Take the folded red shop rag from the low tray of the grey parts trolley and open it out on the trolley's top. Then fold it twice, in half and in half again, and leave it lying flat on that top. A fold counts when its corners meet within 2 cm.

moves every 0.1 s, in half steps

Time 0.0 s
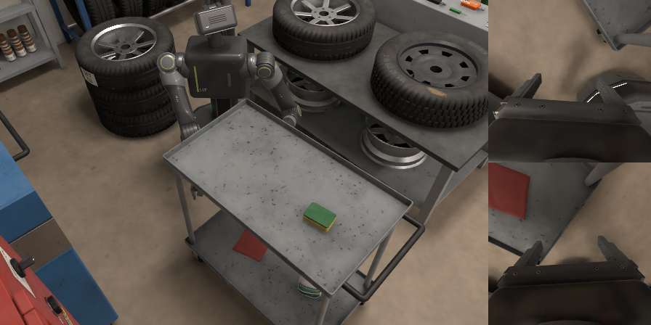C549 R449908546500600500400500506110e428865615 L539916607500600500400500506110e557888672

R498498502 L500498500
R484498500500502496500 L499498492494502501500
R459498496501504488500 L496498478486504504500
R433498493502506482500 L492498465479506506500
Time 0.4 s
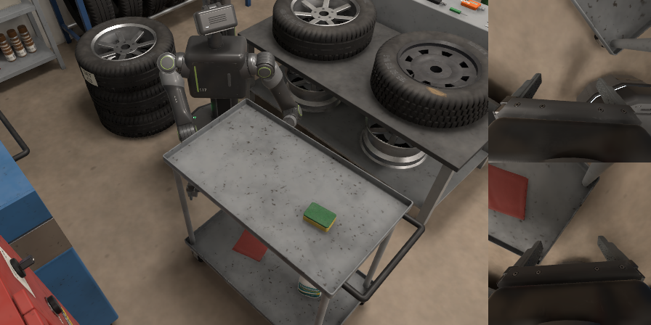C549 R443908545506600500401506508110e425867615 L538916603498600493400498508110e557888672

R415498491504510477500 L493498453473508507500
R403496493500510486500 L491498435475510509500
R395496494498510498500 L489494415479514508500
R393498496497512506500 L489490403485518506500
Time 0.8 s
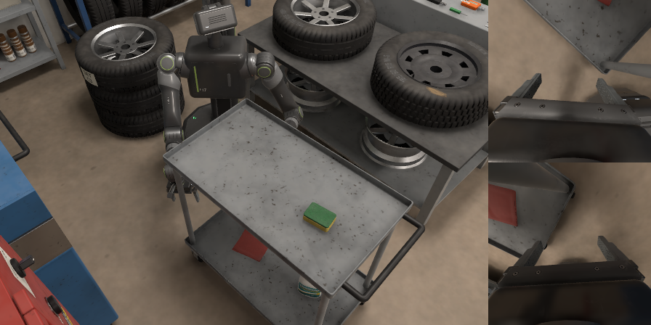C549 R421908544513599499402513516110e407870615 L536916587490597477402494518110e559887668

R391496498495512511500 L489486399488520503500
R422496501495508509500 L487482399490520503500
R466498502 L487478401490520503500
L489476401492522503500
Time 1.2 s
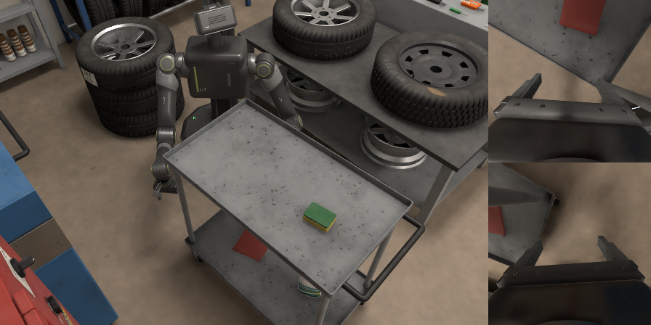C549 R407907544508600496403509521110e397871616 L533912564483595472406493534110e556885649

L489476403492520503500
L490480429494514503500
L495490470
hold
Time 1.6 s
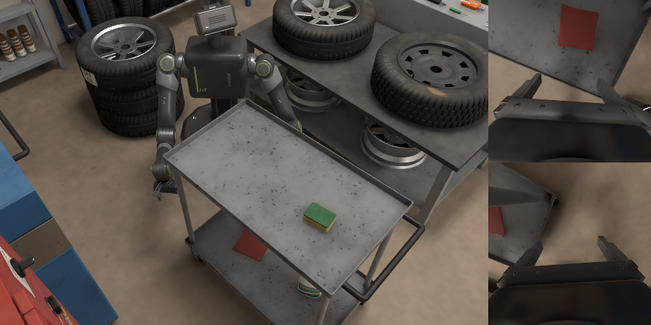C549 R407907544508600496403509521110e397871616 L532909552479594472410493543110e554881635

hold
hold
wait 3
L500496504
hold
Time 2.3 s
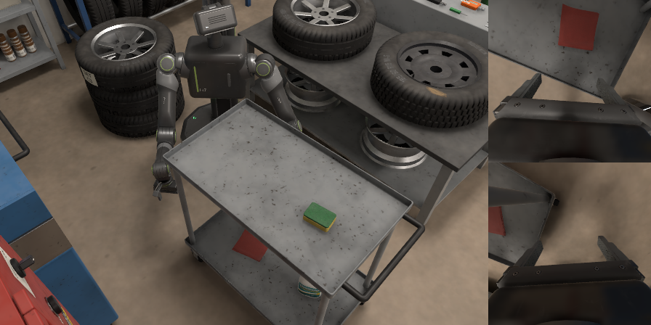C549 R407907544508600496403509521110e397871616 L532909552479593471410493542110e554881636

hold
L498498500
R500502500 L498502500
R500514500e500512498 L500512500e498514498
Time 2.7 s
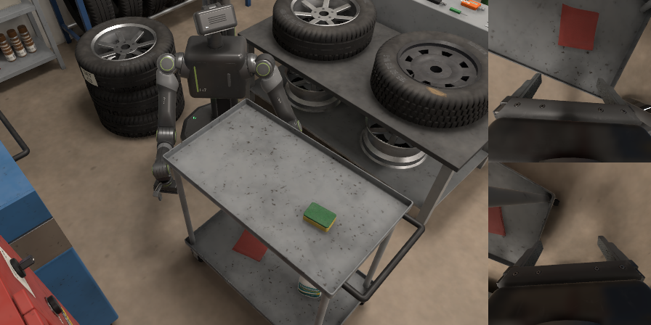C549 R408908544508600496403509521110e397871616 L532909552479593471410493542110e554881636

R498526502e500528498 L500526502e500528498
R498538502e500536498 L500538502e500538498
R498546500e500538498 L500546500e496542500
R500548502e502540500 L498546500e496542500
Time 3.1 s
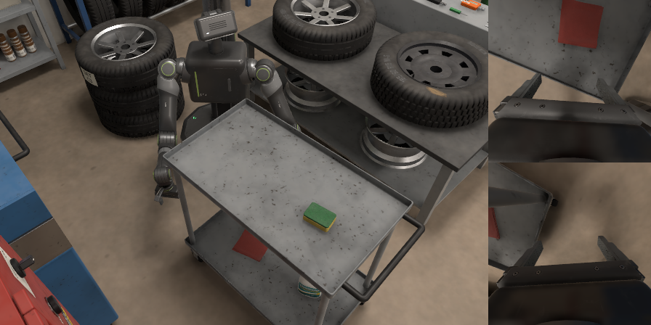C549 R407918544508600496403509521110e397879616 L532919552479593471410493542110e554889636

R500542502e502538498 L498540502e498540498
R500536500e500536498 L500536502e500540498
R498536500e500536496 L500536500e500540498
R498536502e500538498 L500538500e500540498
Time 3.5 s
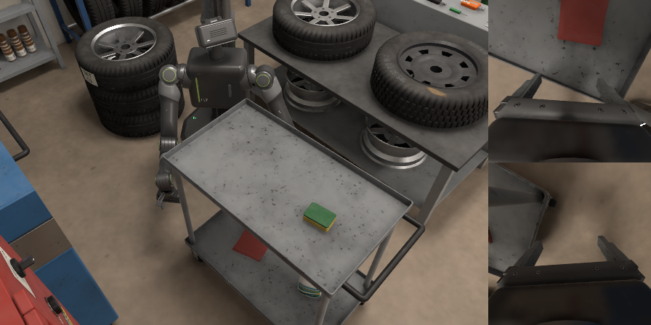C549 R407926544508600496403509521110e397888616 L532927552479593471410493542110e553898636

R500536502e500538498 L500536500e500540498
R500538502e500538498 L500538502e500540498
R500540500e500538498 L498538500e498540498
R500538500e500538498 L498538500e498540498
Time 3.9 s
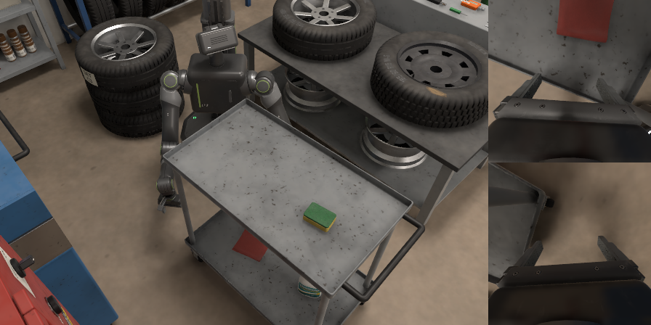C549 R407936544508600496403509521110e397897616 L532937552479593471410493542110e553907636

R500536502e500538498 L500536500e500540498
R500532502e500538496 L500532502e502538498
R500522500e499532494 L500520502e504532496
R498508500 L500506500
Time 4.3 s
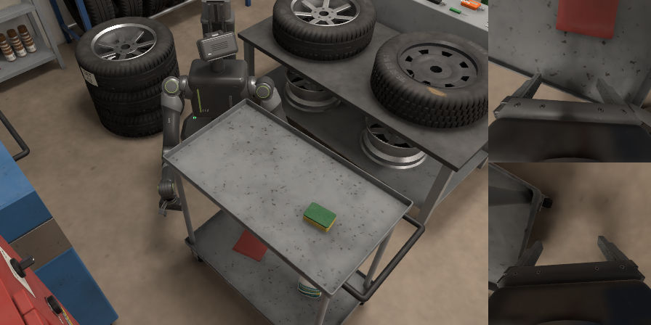C549 R408942544508600496403509521110e397905616 L532944552479594471410493542110e554915636

hold
hold
hold
hold
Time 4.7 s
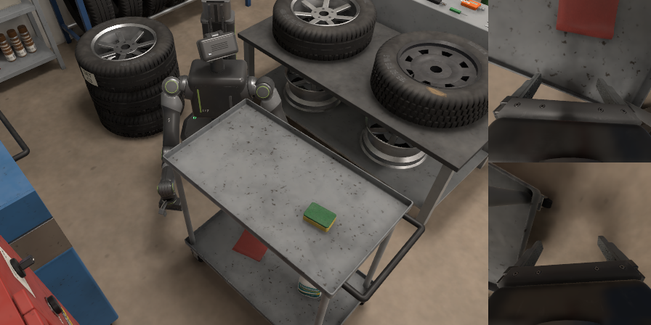C549 R407942544508600496403509521110e397906616 L532944552479594471410493542110e554916636

L484502480498506502475
L465506456496512504470
L451504439494516503500
L444502430492520503500
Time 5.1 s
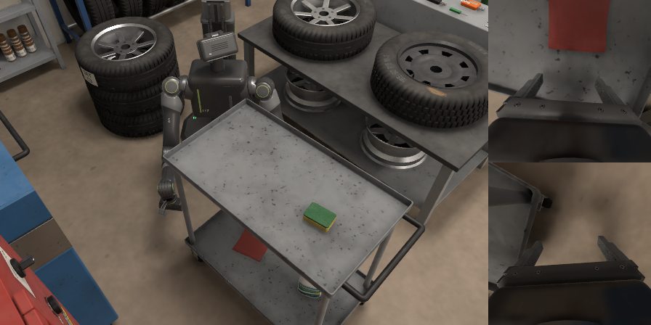C549 R407942544508600496403509521110e397906616 L523945541474592471415492552097e547915629

L439502426494522501500
L436502427494522499500
L434498429494522497500
L436498435493522495500
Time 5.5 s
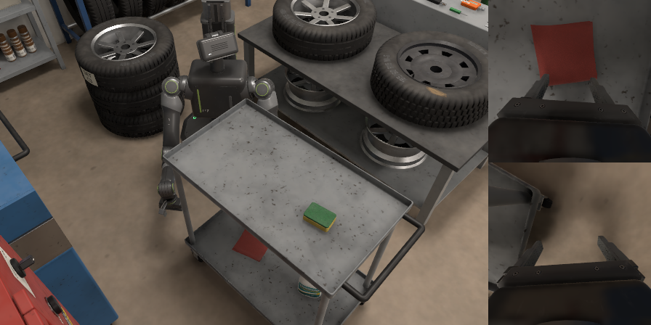C549 R407942544508600496403509521110e397906616 L509946525470591472425495566080e535908614

L446496446493520493500
L457496458493516493500
L477496478496508496500
L493498495
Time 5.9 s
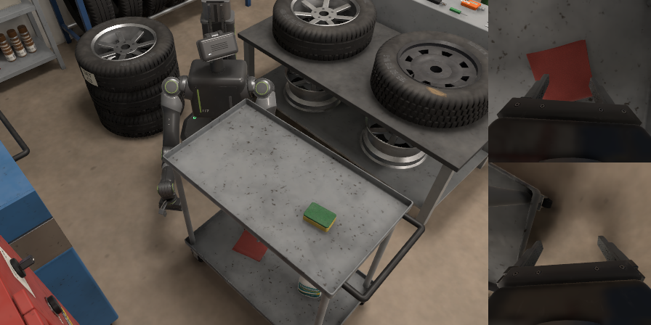C549 R407942544508600496403509521110e397906616 L501946518470591472432500573080e526902605

hold
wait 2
L500502502
L500506502
L502510502
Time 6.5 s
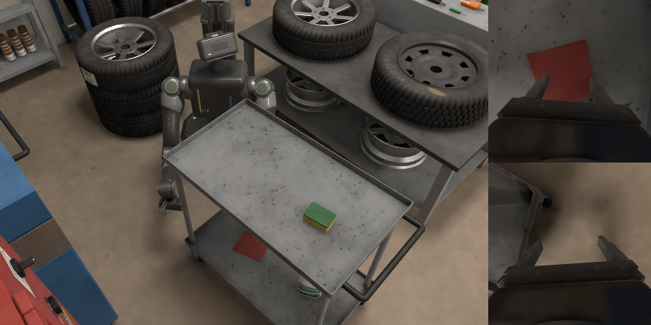C549 R407942544508600496403509521110e397906616 L501946518470591472432500573080e526902605

L502510504
L502510504
L500508502
L500508502
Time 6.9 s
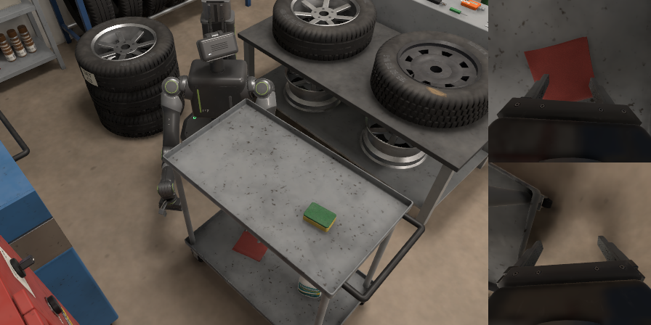C549 R407942544508600496403509521110e397906616 L502949518470591472432500573080e526903606

L502508504
L502510504
L502510504
L500510502
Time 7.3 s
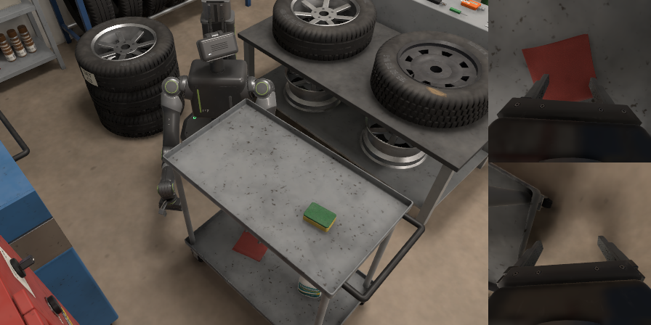C549 R407942544508600496403509521110e397906616 L502951518470591472432500573080e526903607

L500510502
L500508500
L500508500
L498508500
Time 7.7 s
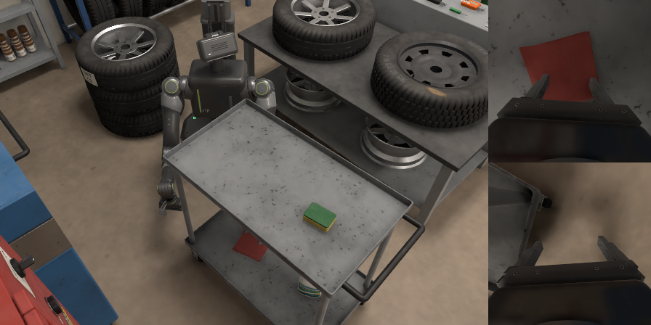C549 R407942544508600496403509521110e397906616 L502954519470591472432500573080e526903607

L498508502
L500508502
L500510502
L500510500
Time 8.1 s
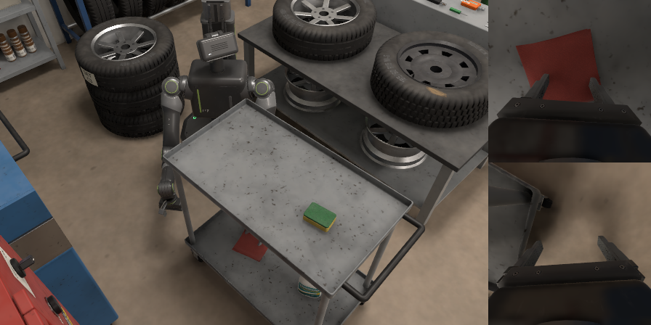C549 R407942544508600496403509521110e397906616 L502956519470591472432500573080e526903607

L500508500
L500508500
L500510502
L500510502
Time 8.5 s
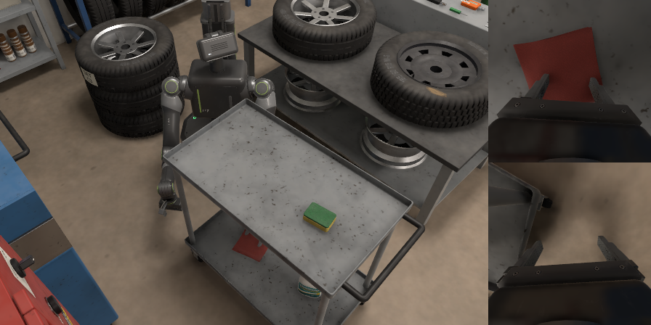C549 R407942544508600496403509521110e397906616 L502958518470591472432500573080e525903606

L500498502
hold
hold
hold
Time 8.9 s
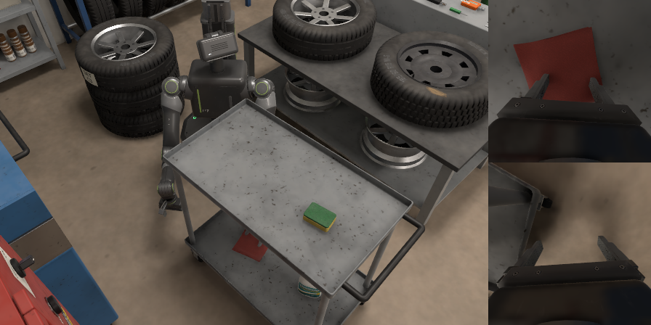C549 R407942544508600496403509521110e397906616 L502958518470591472432500573080e525903606

hold
hold
L502500504500504498500
L507502505502510496500
L513506507501514494500
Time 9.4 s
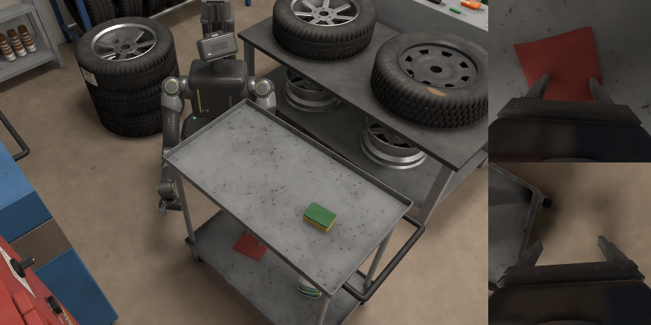C549 R407942544508600496403509521110e397906616 L503958519470592474435501576080e525903606

L517506508501518492500
L521506510503522490500
L521506512503524488500
L521506512503524488500
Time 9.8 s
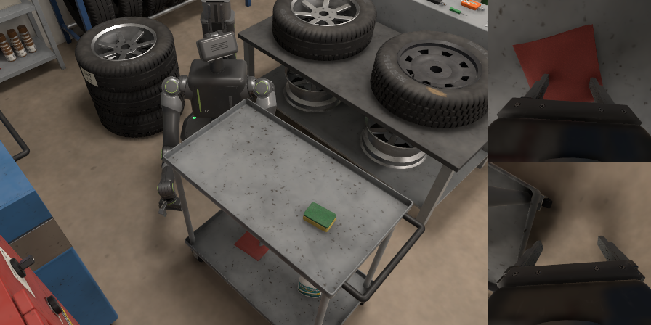C549 R407942544508600496403509521110e397906616 L506958521473594481449503586080e527901604

L521506510503524488500
L523504510501524488500
L521504512501524488500
L521502510501524488500
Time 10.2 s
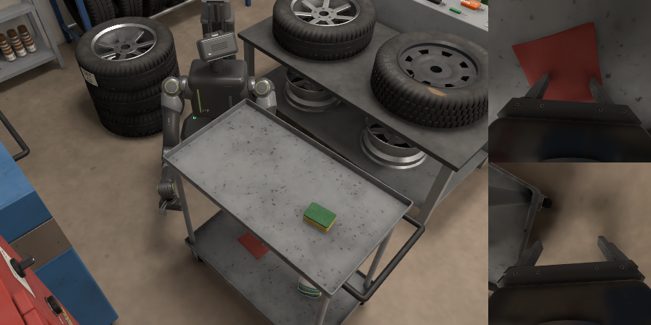C549 R407942544508600496403509521110e397906616 L511958523477596487466504594080e528899602

L521502510501524488500
L521502510501524488500
L521500508501524488500
L521500508501524488500
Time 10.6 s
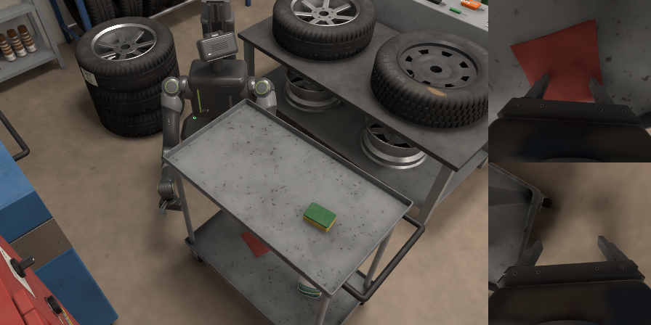C549 R407942544508600496403509521110e397906616 L515958524482598492482505598080e528897601

L521500508501522490500
L521500508501522490500
L521498508501524488500
L521498508501524488500
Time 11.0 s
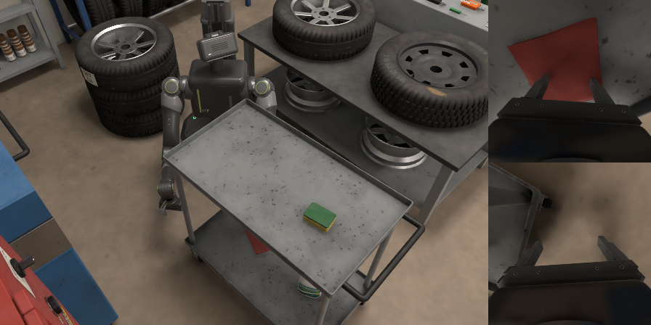C549 R407942544508600496403509521110e397906616 L520958526490599496502504600080e528896601

L519498508501524490500
L519496508503524490500
L519498508503522490500
L519498506501520492500
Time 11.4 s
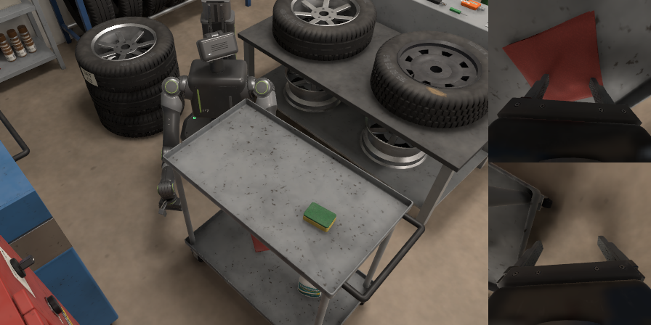C549 R407942544508600496403509521110e397906616 L524958527497600499520501598080e528896600

L515500504501516494500
L508500503500510496500
L502500502500504498500
hold
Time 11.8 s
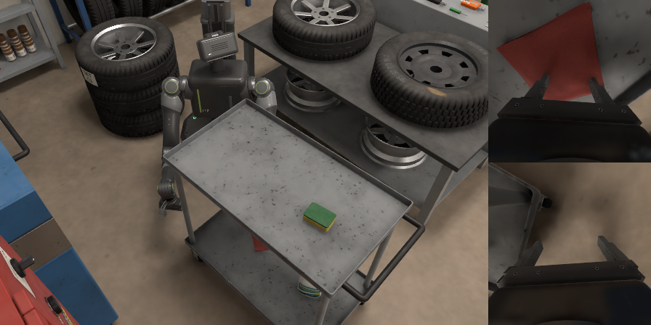C549 R407942544508600496403509521110e397906616 L526959528500600500526500597080e529896601

hold
hold
L498472502
L496448502500496500490
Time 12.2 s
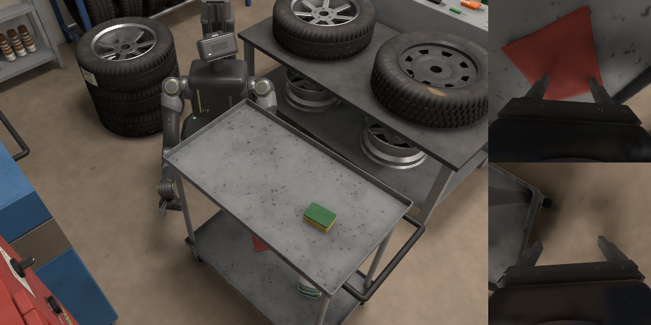C549 R407942544508600496403509521110e397906616 L525955528500600500525500597080e529896601

L489454507498484504500
L477474515499474508481
L474490519499470508500
L472496517499468510477
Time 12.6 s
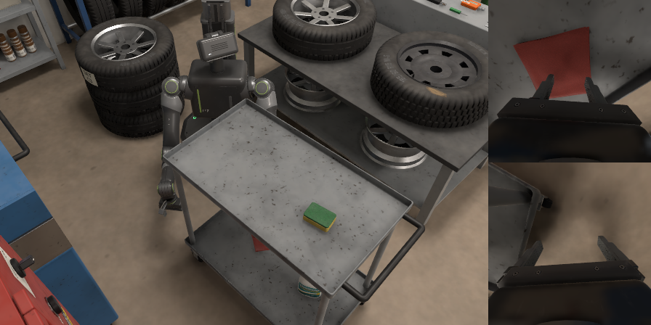C549 R407942544508600496403509521110e397906616 L521950531495600498506502600054e530900604

L472498517499468510500
L472498517499468508490
L472500517499468510500
L472500515499468510491
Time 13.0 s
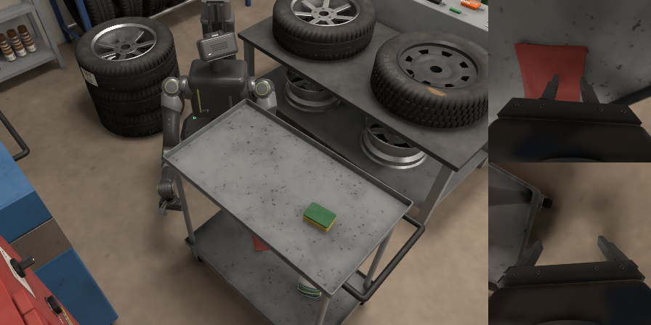C549 R407942544508600496403509521110e397906616 L514950534488599495480502598035e529904608

L472498517499468510500
L472496517499468510490
L473498515499468508500
L475498513499470508500
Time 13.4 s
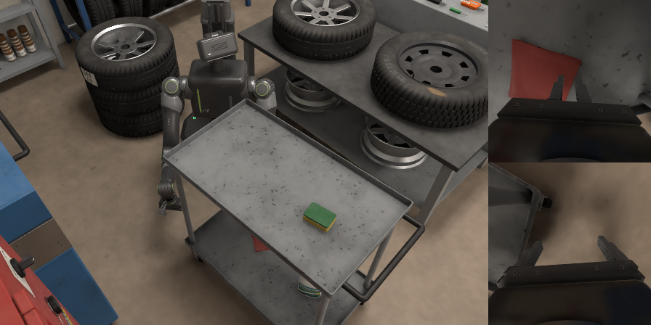C549 R407942544508600496403509521110e397906616 L508950538483598491457501590022e528909613

L485500510499482506500
L494500505500494502500
hold
hold
L500498500500500500500
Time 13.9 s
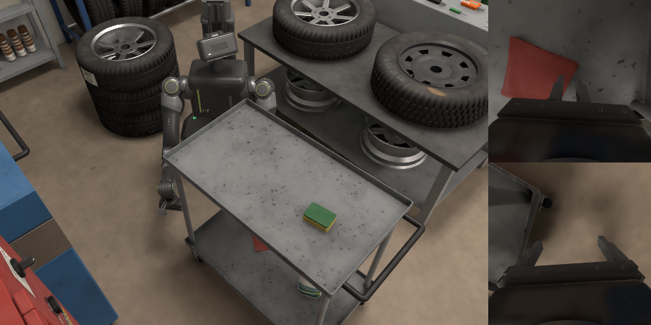C549 R407942544508600496403509521110e397906616 L507950539482598490452500587022e527911615

L498500498500492500500
L495502494500486498500
L493502495502482498500
L493502495502480498500
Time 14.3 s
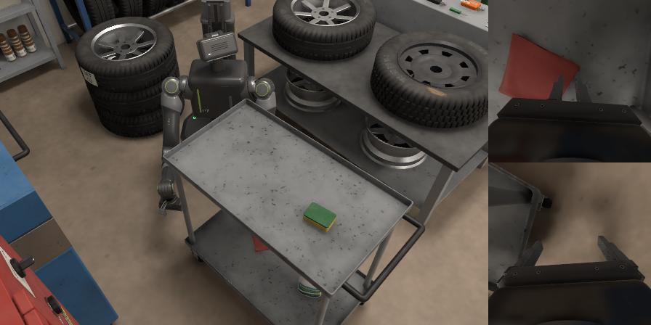C549 R407942544508600496403509521110e397906616 L506950538484598489444500583022e526910614

L493504495502480498500
L491504495502482498500
L491502493502482498500
L493502495502482498500
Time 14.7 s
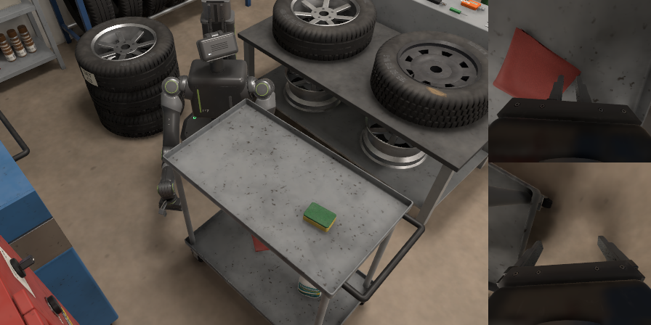C549 R407942544508600496403509521110e397906616 L504952536487598488433500575022e523910614

L493504495502480498500
L493504495500480498500
L496504496500484498500
L498508498
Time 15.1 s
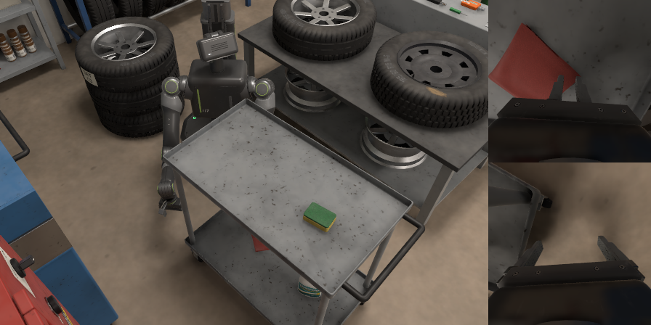C549 R407942544508600496403509521110e397906616 L503953535490599488422500563022e520910613

L498508500
L500508502
L500510502
L500510500
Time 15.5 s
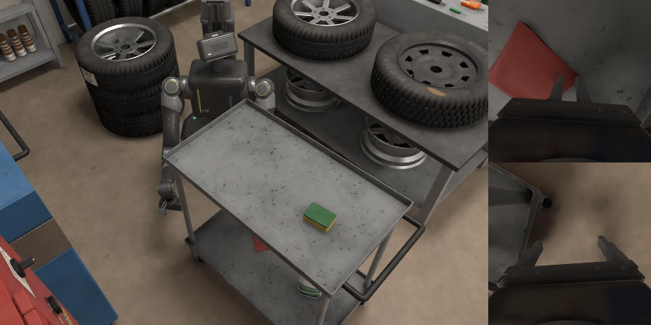C549 R407942544508600496403509521110e397906616 L503955535490599488422500562022e520910613

L500510500
L500508500
L500508502
L500510502
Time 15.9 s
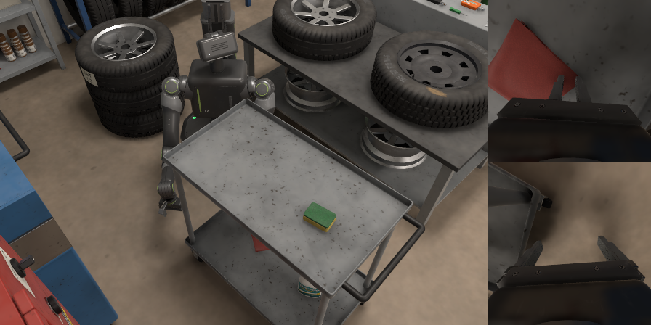C549 R407942544508600496403509521110e397906616 L503958535490599488422500562022e520910613

L500510500
L500510500
L500498502
hold
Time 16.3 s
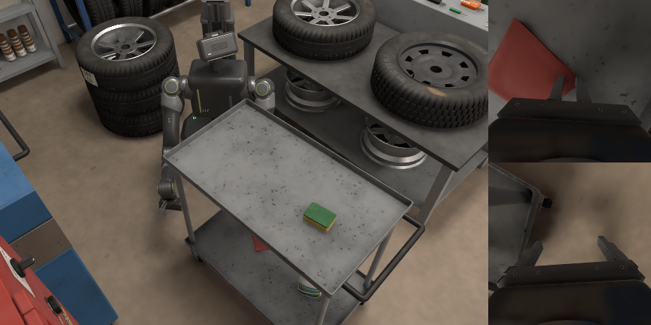C549 R407942544508600496403509521110e397906616 L503958535490599488422500563022e520910613

hold
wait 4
L500502502
L500504500500500500496
L500504500
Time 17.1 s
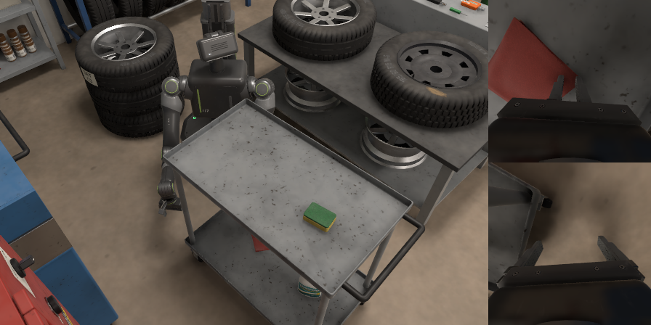C549 R407942544508600496403509521110e397906616 L503958535490599487422500563022e520910613

L500506500500500500492
L500504502
L500504502500500500490
hold
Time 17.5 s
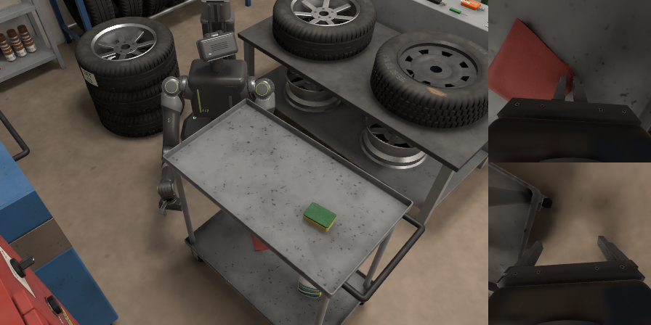C549 R407942544508600496403509521110e397906616 L503958535490599488422500563013e520910613

L500504500500500500496
L500504502
L500504502500500500497
hold
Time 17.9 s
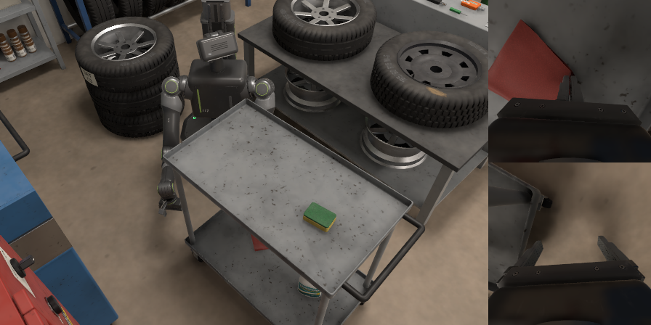C549 R407942544508600496403509521110e397906616 L503958535490599488422500563003e520910613

hold
hold
L502502502
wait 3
L506484501498498502500
L512464501494498503500
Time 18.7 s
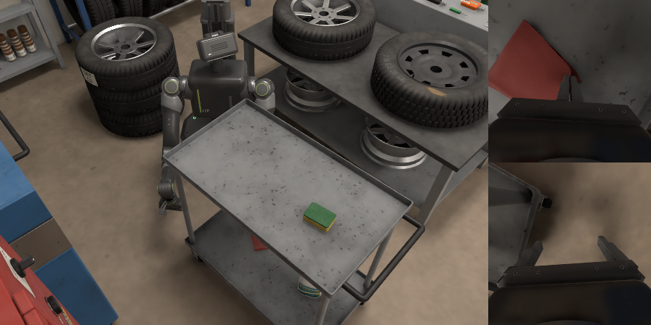C549 R407942544508600496403509521110e397906616 L504956535490599487421500562002e520910614

L516444500492498505500
L518432502493498507500
L525426503491498507500
L533424508491496507500
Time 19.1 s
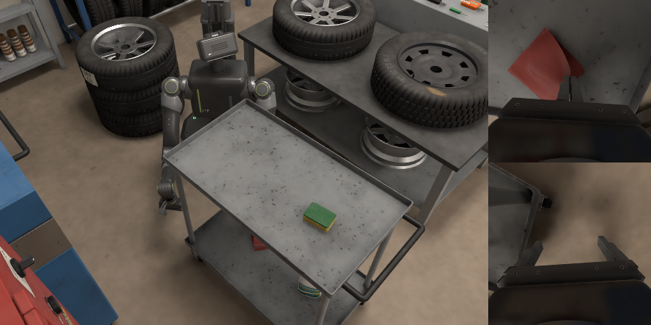C549 R407942544508600496403509521110e397906616 L508943535486597481421500561002e527911615

L542424513489494507500
L546426515489494507500
L546426517489496507500
L544430517491496507500
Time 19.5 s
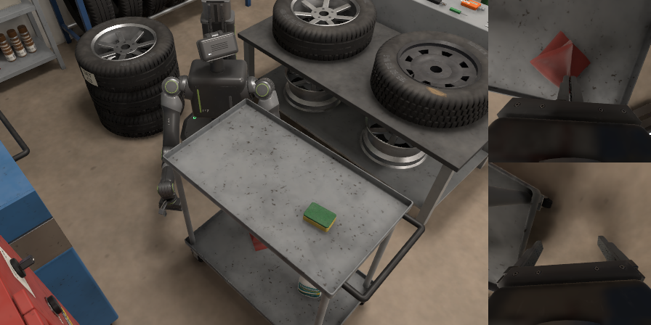C549 R407942544508600496403509521110e397906616 L519925539481594471418501557002e540909617

L527458511494498505500
L508486503
hold
hold
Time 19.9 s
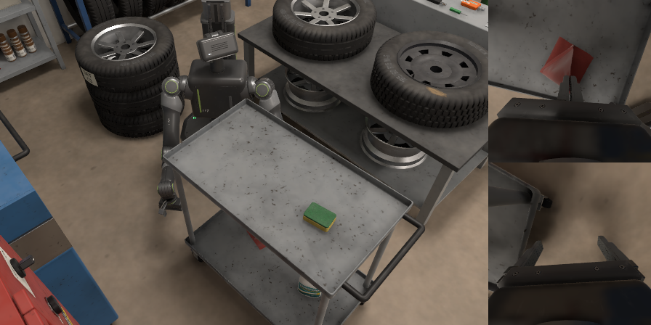C549 R407942544508600496403509521110e397906616 L521921540480593469418501557002e546908618

hold
hold
hold
hold
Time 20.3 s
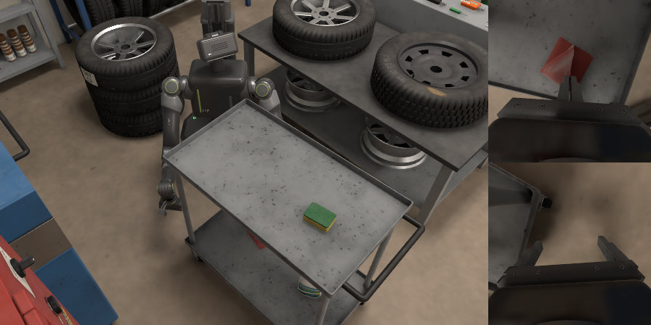C549 R407942544508600496403509521110e397906616 L521921540480593469418501557002e546908617

hold
hold
hold
L523464510496496500500
L546432519492492501500
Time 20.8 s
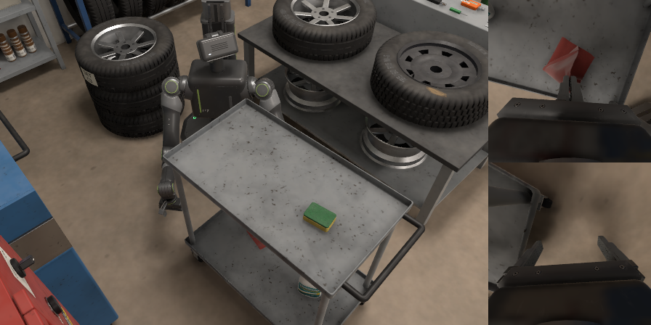C549 R407942544508600496403509521110e397906616 L523919540480593468417501556002e549907618

L561428527492492499500
L568438531496494496500
L570440532498494496500
L572440532498492496500
